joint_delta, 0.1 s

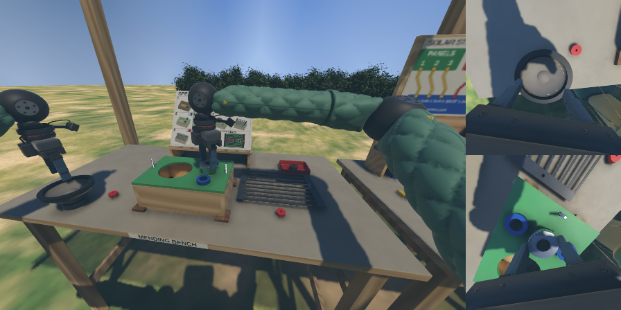R joints 108 18 -86 106 -72 94 -41, 620 128 146, 0 0 -100, -76 -65 0, 56. L joints 106 90 -84 116 99 -109 3, 547 601 128, 0 0 -100, -42 -91 0, 81. Torso joints 455. Camera 152 12 397, 90 6 -42, 7 -100 0

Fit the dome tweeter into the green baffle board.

R494500496503493496501482 L486506494506491518497500
